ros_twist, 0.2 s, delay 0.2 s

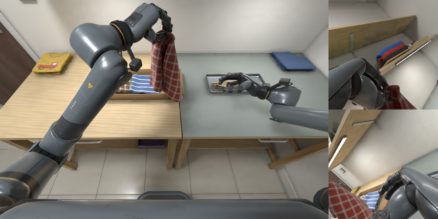R 552 -256 181, -9 97 -21, 100 9 0, 34, tips 17 22 124, 26 72 125, 6 72 125, -13 40 67. L 560 -2 391, 58 -50 -64, -49 41 -76, 0, tips 17 -43 121, 25 -60 125, 6 -59 125, -14 -42 57. Base. Head 0 54. Camera 123 0 602, 58 0 -81, 0 -100 0

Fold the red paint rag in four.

right_twist: {linear: {x: 0.000, y: 0.000, z: 0.000}, angular: {x: 0.00, y: 0.00, z: 0.00}}
right_gripper: {position: 0.035}
right_thumb: {thumb_x: 0.000, thumb_y: 0.000, thumb_z: 0.000}
right_index: {index_x: 0.000, index_y: 0.000, index_z: 0.000}
right_middle: {middle_x: 0.000, middle_y: 0.000, middle_z: 0.000}
right_ring: {ring_x: 0.000, ring_y: 0.000, ring_z: 0.000}
left_twist: {linear: {x: 0.000, y: 0.000, z: 0.000}, angular: {x: 0.00, y: 0.00, z: 0.00}}
left_gripper: {position: 0.000}
left_thumb: {thumb_x: 0.000, thumb_y: 0.000, thumb_z: 0.000}
left_index: {index_x: 0.000, index_y: 0.000, index_z: 0.000}
left_middle: {middle_x: 0.000, middle_y: 0.000, middle_z: 0.000}
left_ring: {ring_x: 0.000, ring_y: 0.000, ring_z: 0.000}
cmd_vel: {linear: {x: 0.000, y: 0.000}, angular: {z: 0.00}}
head: {pan: 0.00, tilt: 0.00}
